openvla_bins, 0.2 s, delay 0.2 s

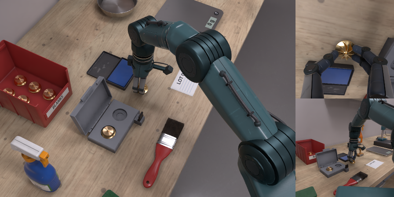R -19 -43 1069, -4 58 81, -26 78 -57, 23, tips 0 -18 122, 10 20 123, -10 19 123. Camera 891, 3 -56 -83

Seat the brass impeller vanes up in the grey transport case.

128 127 125 128 128 128 20 128 128 128 128 128 128 128 128 128
